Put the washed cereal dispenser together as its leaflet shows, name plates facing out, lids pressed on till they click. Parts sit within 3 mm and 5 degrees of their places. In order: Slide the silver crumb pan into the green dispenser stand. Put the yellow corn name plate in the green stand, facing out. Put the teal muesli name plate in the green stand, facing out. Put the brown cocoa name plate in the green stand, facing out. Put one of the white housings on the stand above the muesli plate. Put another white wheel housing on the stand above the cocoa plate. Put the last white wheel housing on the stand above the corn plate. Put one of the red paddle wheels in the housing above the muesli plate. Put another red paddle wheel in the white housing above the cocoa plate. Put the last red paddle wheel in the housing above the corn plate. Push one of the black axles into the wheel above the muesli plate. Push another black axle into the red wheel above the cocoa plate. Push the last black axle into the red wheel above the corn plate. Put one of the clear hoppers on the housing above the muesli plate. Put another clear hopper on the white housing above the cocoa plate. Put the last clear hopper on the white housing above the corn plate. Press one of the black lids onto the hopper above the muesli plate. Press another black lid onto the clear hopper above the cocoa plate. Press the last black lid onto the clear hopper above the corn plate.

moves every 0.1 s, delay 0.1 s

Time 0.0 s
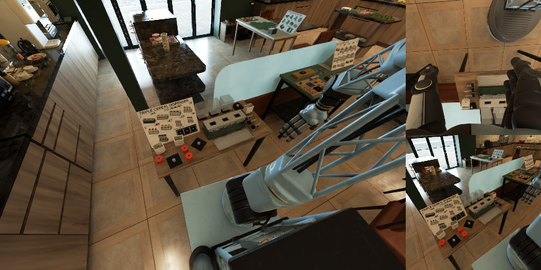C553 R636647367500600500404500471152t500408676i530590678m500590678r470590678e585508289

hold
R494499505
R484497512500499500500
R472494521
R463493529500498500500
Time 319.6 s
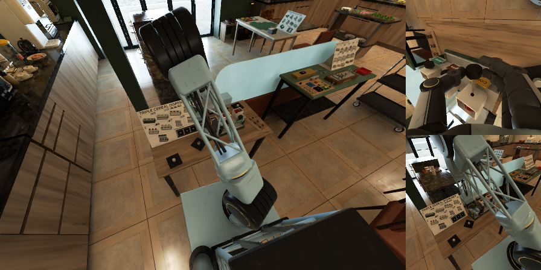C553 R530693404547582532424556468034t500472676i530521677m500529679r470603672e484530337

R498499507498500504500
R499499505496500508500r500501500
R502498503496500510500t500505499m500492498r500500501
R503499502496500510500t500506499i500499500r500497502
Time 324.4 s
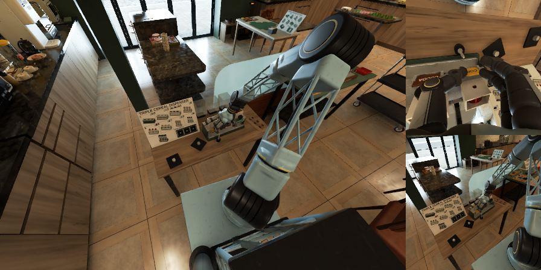C553 R530692410465594496413466463026t500475676i530523678m500523678r470625657e587536350

hold
hold
hold
hold
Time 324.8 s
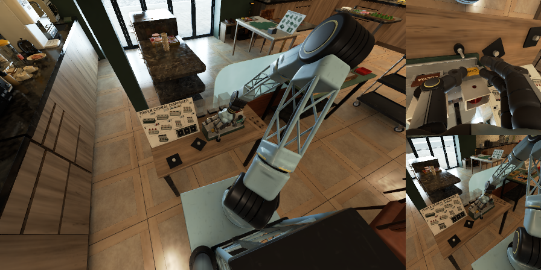C553 R530693410465594496413466463026t500475676i530523678m500523678r470625657e588536350

hold
Ri500501500
Rt500490504i500514504m500510503
Rt500468507i500547505m500531506
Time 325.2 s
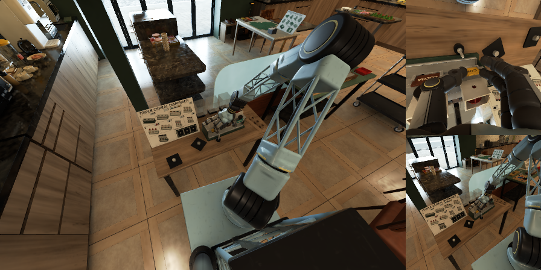C553 R530692410465594496413466463026t500475676i530523678m500523678r470625657e588536350

Rt500446504i500576493m500550504
Rt500445498i500581477m500551498
Rt500459493i500556475m500539494
Rt500478494i500529482
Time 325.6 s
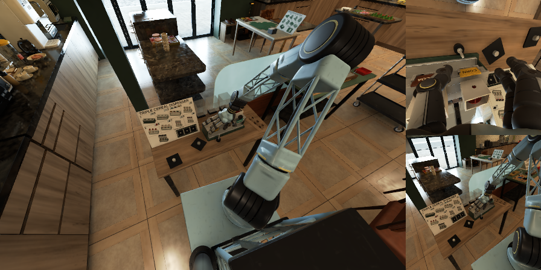C553 R530692410465594496413466463117t500430682i530595676m500570684r470625657e588536350

Rt500489496
Ri500504496
R500499500t500500499m500499499
R500493499501500500500t500504499m500495499
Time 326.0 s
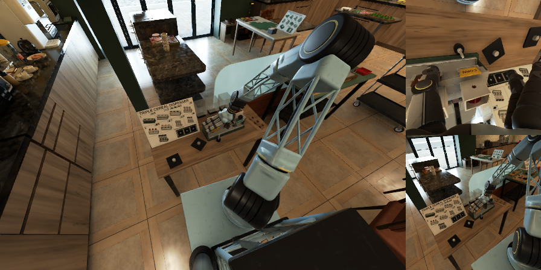C553 R530692410465594496413466463152t500408677i530623658m500590679r470625657e588536350

R500486499t500508500m500492500
R500482499502500500500t500509500m500491500
R500482499504499500500t500510500i500501500m500490500
R501483498506499500500t500509499m500490499
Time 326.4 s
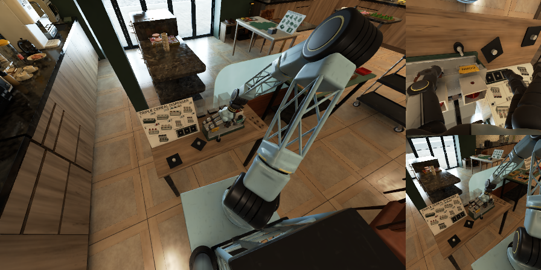C553 R530688410465594498413467463143t500416677i530624657m500582678r470625657e587532347

R501484498507499500500t500507499m500490499
R501488498509499500500t500506500m500490500
R501494498510499500500t500506500m500489500
R502500497511499500500t500507500m500489501
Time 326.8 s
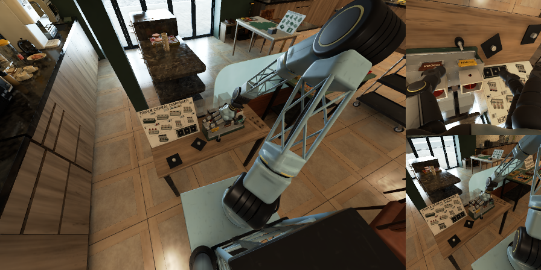C553 R531681410465594507414471458120t500425676i530625657m500569678r470625657e587527339

R502505497512499500500t500508499m500488500
R502511496514499501500t500508499m500488500
R502516496516499501500t500508500m500489500
R502518496515500501500t500508500m500489500
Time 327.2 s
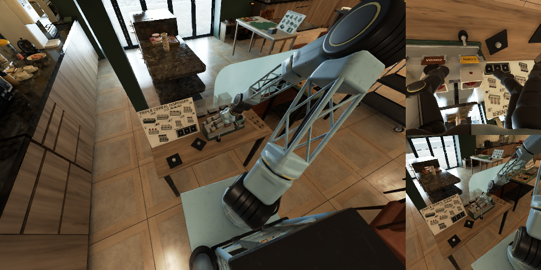C553 R531683409465591523414479452098t500434676i530625657m500555678r470625657e591526335

R501518497513500501500t500509500m500489500
R502518497512500502500t500510500m500488500
R502518497512501502500t500510500m500488500
R502518497511501502500t500510500m500488500e522525513
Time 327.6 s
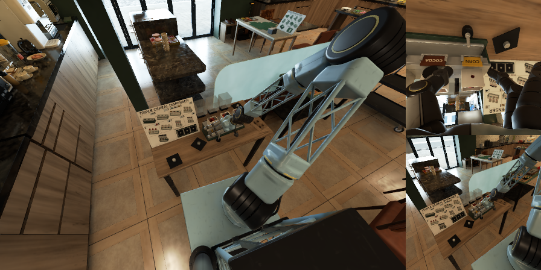C553 R532691408464584540415488449076t500443676i530625657m500541678r470625657e599533338

R501518497511501501500t500510500m500488500e523529514
R502518497512501502500t500511500m500495500e524532514
R502518497512501502500t500511500m500495500e525536515
R501518498511501502500t500512500
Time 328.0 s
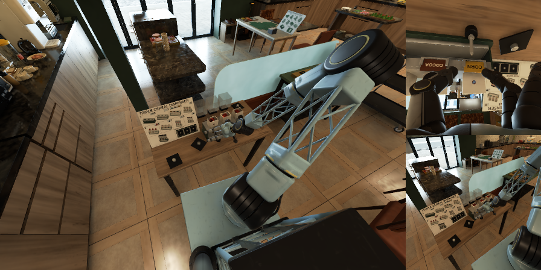C553 R533698407462576554415494448051t500454676i530625657m500528678r470625657e607544344

R502517498510502502500t500512500
R502513498508501502500t500512500
R501508498506501502500t500503499i500499501m500493498r500499501
R500504499t500501500i500499500m500499500r500499500
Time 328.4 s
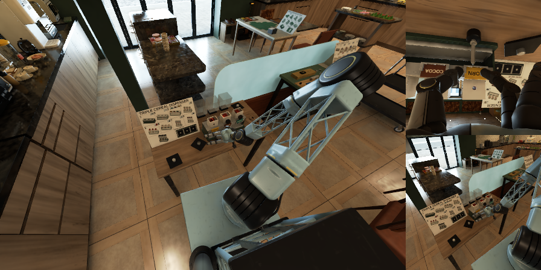C553 R534705407461566564414499449036t500467676i530625657m500526678r470625657e617559349

Rt500502500m500501500
Rt500505499m500497499
Rt500510498i500499501m500488496r500499501
Rt500502500i500505495m500502500r500505495
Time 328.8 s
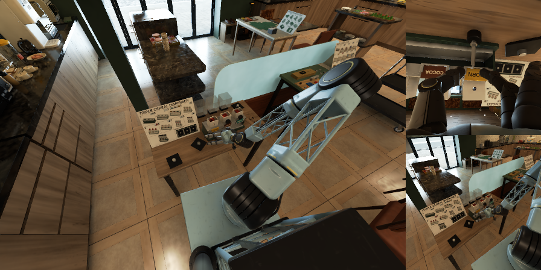C553 R534706406461564566414500450031t500470676i530620661m500524678r470620661e619562349

Ri500503497m500506502r500503497
Ri500505496r500505496
hold
Rm500501500
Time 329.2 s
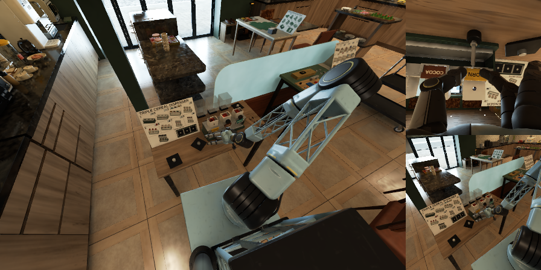C553 R534706406461564566414500450028t500473675i530619662m500525678r470619662e619562349

Ri500505496r500505496
R500500500500499500500
R500501500500496500500
R501503500500493500500i500501499r500501499
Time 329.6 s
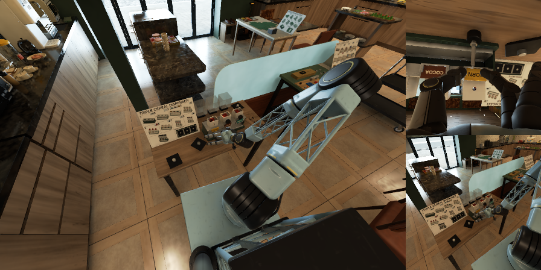C553 R534706406461564566414500449030t500473676i530624658m500525678r470624658e619562349

R502504501500490500500
R502505501500487500500e522512483
R503505501500486500500e525514481
R503505500500488500500e525516482
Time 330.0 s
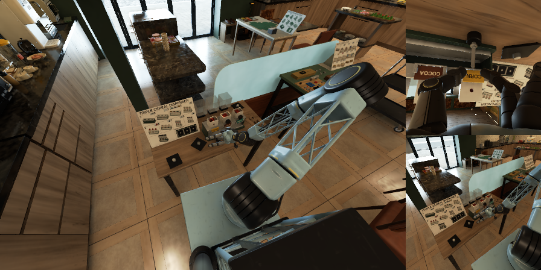C553 R534707407452564560422500438030t500473676i530625657m500526678r470625657e625564345

R502506501500491500500
R501509501500493500500
R500515500
R501519500
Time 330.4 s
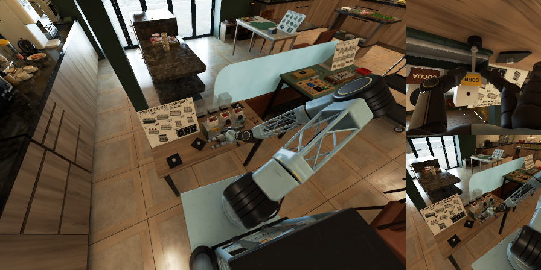C553 R534710407444564553431500427030t500472676i530625657m500526678r470625657e633571340

R500517500
R500511500
R500506499
R500502500
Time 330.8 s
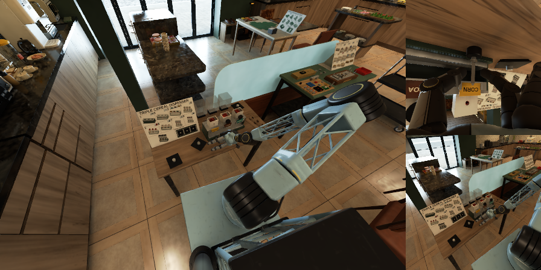C553 R534717407443564552432500426030t500472676i530625657m500526678r470625657e634578343

hold
Rt500501500m500499500
Rt500504500m500495500
hold
Rt500504500m500495500
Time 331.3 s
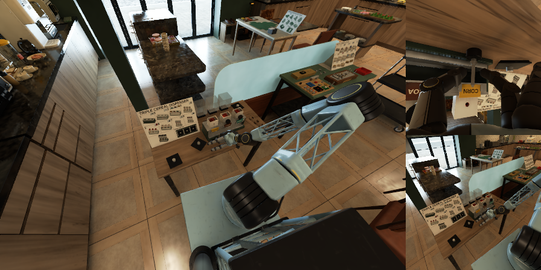C553 R534717407444564552432500427028t500473676i530625657m500524678r470625657e634578343

Rt500504500m500495500
Rt500504500m500495500
Rt500504500m500495500
Rt500504500m500495500
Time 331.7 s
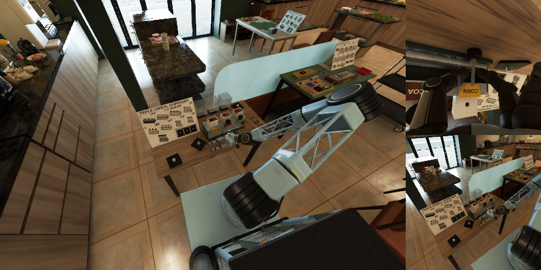C553 R534717407444564552432500427017t500478676i530625657m500518678r470625657e634578343

Rt500504500m500495500
Rt500504500m500495500
Rt500504500m500495500
Rt500501500m500498500
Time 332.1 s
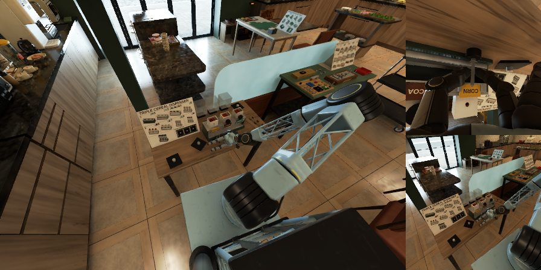C553 R534717407444564552432500427007t500482676i530625657m500513678r470625657e634578343

Rt500505498i500498502m500491496r500497502
Rt500511495i500494505m500481490r500494505
Rt500516492i500493506m500475486r500493506
Rt500515493i500493506r500492506
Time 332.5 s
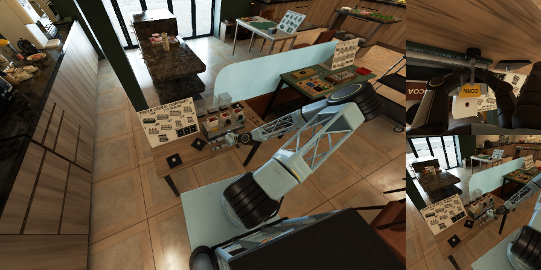C553 R534717407444564552432500427003t500484675i530623659m500510678r470622659e634578343

Rt500515494i500492506m500476488r500492506
Ri500492506r500492506
Ri500492506r500492505
Ri500492505r500492505
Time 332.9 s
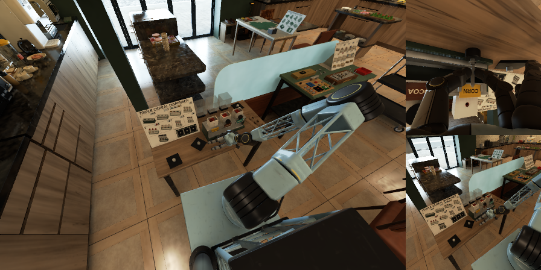C553 R534717407444564552432500427002t500485675i530613666m500510677r470613666e634578343

Ri500494504r500492505
Ri500497502r500492505
Ri500497502r500492504
R500498500i500498501
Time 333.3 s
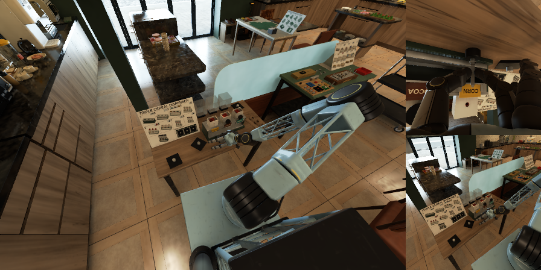C553 R534717407444564552432500427002t500485675i530606671m500510677r470603673e634578343

R500492498
R501486496r500497501e502489489
R502485496i500498501r500497501
R501489497
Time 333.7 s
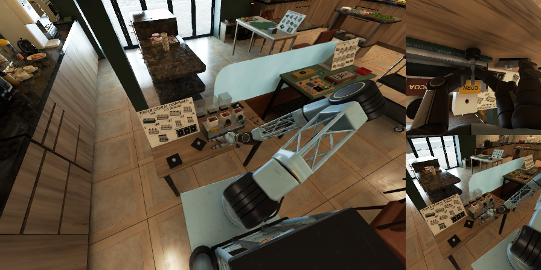C553 R535714406444564552432500427002t500485675i530604673m500510677r470597675e634575341

R500494499
hold
Ri500498501
hold
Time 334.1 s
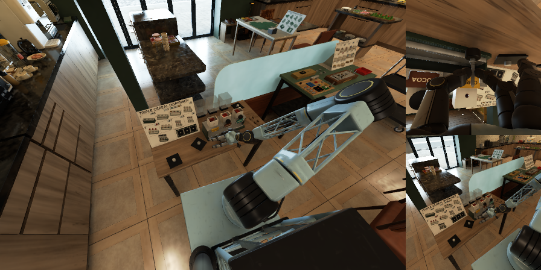C553 R535711405444564552432500427002t500485675i530602673m500510677r470595676e634572339

hold
hold
hold
R496498498498503498500
R491497496495506496500
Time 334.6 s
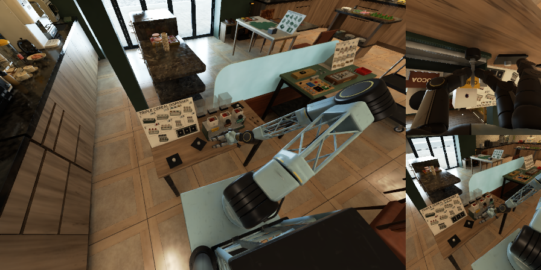C553 R535711405444564552432500427002t500485675i530601674m500510677r470595676e634573339

R485495495492508495500e454464528
R485495494490510494500e453465524
R485495492489512494500e446462523
R483495492488513494500e437460522
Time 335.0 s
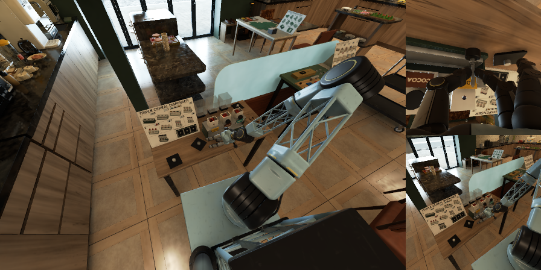C553 R530710403455574550423497436002t500485675i530601674m500510677r470595676e618560348

R483494492487513494500
R484494492486513495500
R483495492486513496500
R482496493486513497500
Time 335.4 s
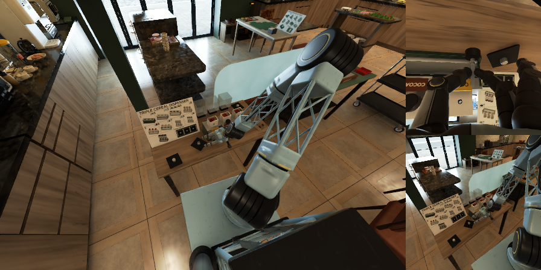C553 R524708399469585543412492453002t500485675i530601674m500510677r470595676e593545356

R483496493485514498500
R483497493485514498500
R483498493485514499500
R483499493485514500500
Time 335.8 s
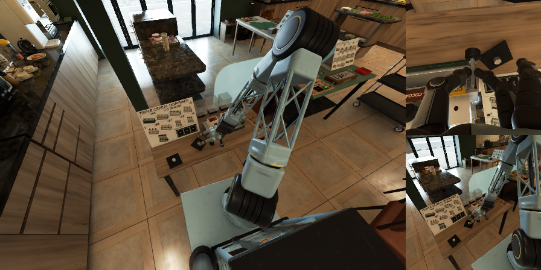C553 R517707396479593530404487474002t500485675i530601674m500510677r470595676e569534357

R485499493486515501500
R484500492486514502500
R484500493486514503500
R485500493487514504500
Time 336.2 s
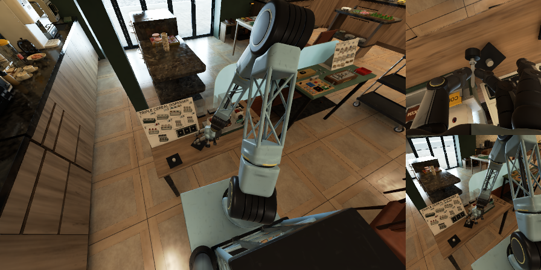C553 R510706393481597515402481498002t500485675i530601674m500510677r470595676e551530357

R486500493487515504500e469499501
R486501493487515505500e474501503
R485502494488514506500
R487505493488514506500
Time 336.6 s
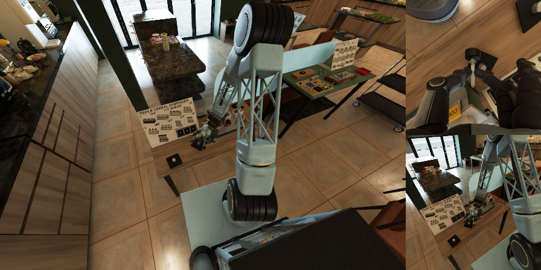C553 R504707390476597502406476523002t500485675i530601674m500510677r470595676e539529358

R488506493489514507500
R486507492489515508500
R487508493490515509500
R487509493490515509500
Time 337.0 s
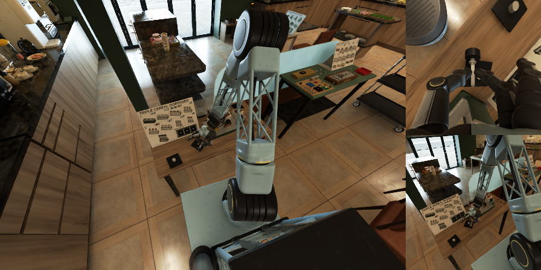C553 R498709386465593493416472547002t500485675i530601674m500510677r470595676e540533362

R488509493491515509500
R488509492492515510500
R488509492492515511500e543526517
R488510493492515511500e549531516
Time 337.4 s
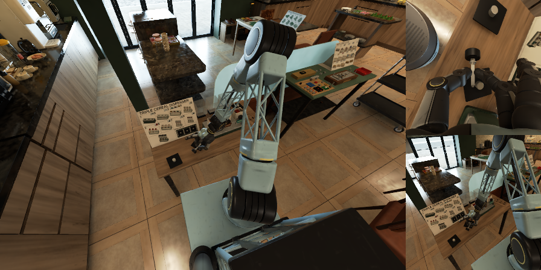C553 R492713383452587490433470567002t500485675i530601674m500510677r470595676e552541369

R487510492493515511500e554535514
R489509492494515511500e554537512
R490507492495514511500e549536509
R491507494496512509500
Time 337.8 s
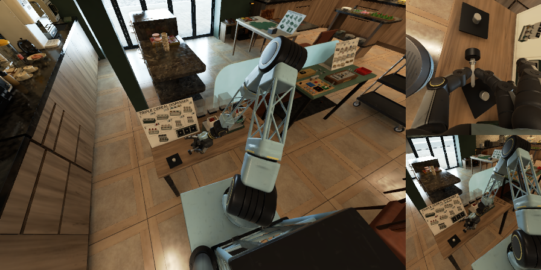C553 R486717380438578494454469583002t500485675i530601674m500510677r470595676e570555375

R493506495497509507500
R496503497498506505500
R497501498500503503500
hold
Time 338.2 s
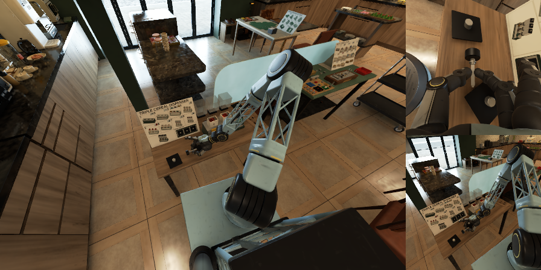C553 R483719379431572499466469589002t500485675i530601674m500510677r470595676e583565377

R500501499
hold
R500500499
hold
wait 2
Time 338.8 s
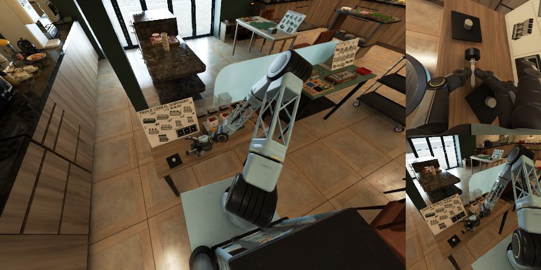C553 R483719378430572500467468589002t500485675i530601674m500510677r470595676e584566377

R497505501498500502500
R494509501497500504500
R495511501498501505500
R497509501499501503500
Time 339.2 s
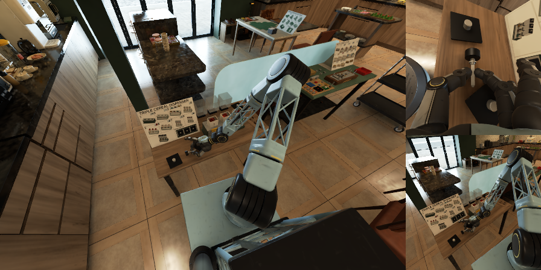C553 R481722378428569498468470590002t500485675i530601674m500510677r470595676e585570378

R499507500499500502500
R499506500
R500503500500500500500
hold
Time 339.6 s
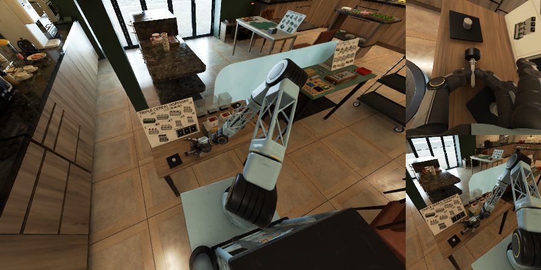C553 R481725379426567497469470590002t500485675i530601674m500510677r470595676e587576380

hold
hold
R500501500
hold
hold
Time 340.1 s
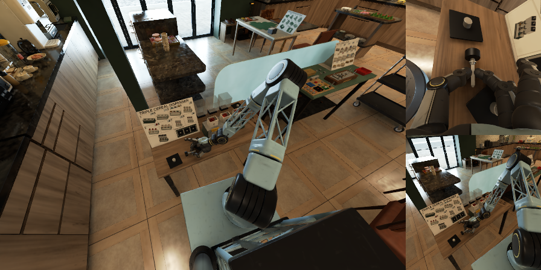C553 R481725379426568497469470590002t500485675i530601674m500510677r470595676e587576381

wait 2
Rt500508497i500499500m500488495
Rt500501500i500501500m500499500
Rt500499500i500501500m500501500
hold
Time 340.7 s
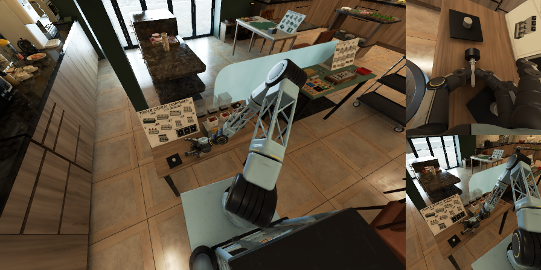C553 R481725379426568497469470590003t500485675i530600674m500511678r470595676e587576381

Rt500499499i500499500m500500499
Rt500499499m500500499
Rt500495500i500501499m500504500r500502499
Rt500489501i500513492m500511500r500514492
